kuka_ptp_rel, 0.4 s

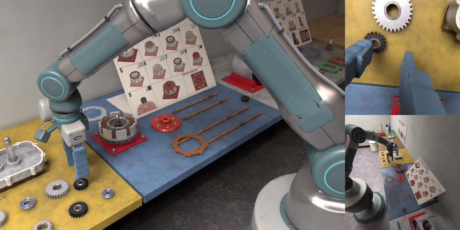R joints -31 37 91 -4 49 135, 564 306 46, 8 -1 -100, 98 -19 8, 45. Torso joints 45. Base. Camera -58 589 584, 59 -62 -52, -72 -69 1

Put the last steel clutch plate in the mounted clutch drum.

PTP_REL {A1 7.19, A2 8.53, A3 -17.22, A4 1.11, A5 8.30, A6 -10.49}
GRIP(29.5)
